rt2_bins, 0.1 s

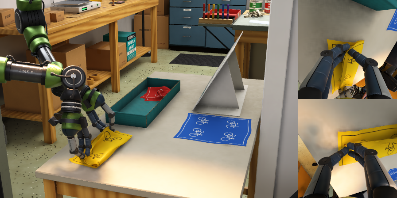R 416 -101 30, 10 20 -97, -2 98 20, 0, tips 0 -4 146, 12 7 148, -12 8 147. L 414 105 29, 53 1 -85, 85 1 53, 0, tips 0 8 147, 12 -2 148, -12 -3 148. Base. Camera 1006 -1127 621, -32 89 -34, 94 33 -1

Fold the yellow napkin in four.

0 128 128 128 128 128 128 254 128 127 128 128 128 128 128 129 128 128 128 130 128 128 128 255 128 129 128 128 127 128 128 126 128 128 128 128
